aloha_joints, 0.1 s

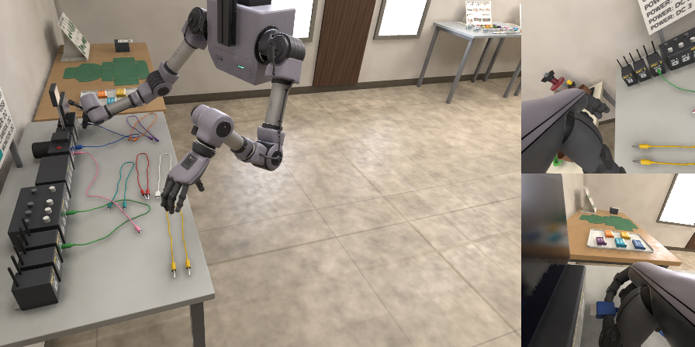R joints 19 29 47 -17 -73 140, 420 -691 29, 32 -31 -90, -72 -69 -2, 6, tips 13 31 108, 22 59 110, 5 45 63, -12 43 56, -28 40 51. L joints 19 13 118 13 -99 6, 521 321 262, 0 0 -100, -100 0 0, 96, tips 15 12 123, 26 -106 124, 5 -106 125, -16 -106 122, -40 -102 103. Torso joints 587. Base. Camera 942 1005 897, -60 -56 -57, -72 69 6
[0.329, 0.228, 2.057, 0.218, -1.728, 0.107, 1.00, 0.015, 0.012, 0.123, 0.026, -0.106, 0.124, 0.005, -0.106, 0.125, -0.016, -0.106, 0.122, -0.040, -0.102, 0.103, 0.333, 0.505, 0.812, -0.291, -1.265, 2.443, 0.06, 0.013, 0.031, 0.108, 0.022, 0.059, 0.110, 0.005, 0.045, 0.063, -0.012, 0.043, 0.056, -0.028, 0.040, 0.051, 0.587, 0.000, 0.000, 0.000]

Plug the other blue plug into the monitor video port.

[0.329, 0.229, 2.057, 0.220, -1.728, 0.108, 1.00, 0.015, 0.012, 0.123, 0.026, -0.105, 0.124, 0.005, -0.106, 0.125, -0.016, -0.106, 0.122, -0.040, -0.102, 0.103, 0.359, 0.500, 0.773, -0.307, -1.249, 2.436, 0.00, 0.018, 0.049, 0.100, 0.020, 0.040, 0.098, 0.005, 0.045, 0.063, -0.012, 0.043, 0.056, -0.028, 0.040, 0.051, 0.587, 0.000, 0.000, 0.000]
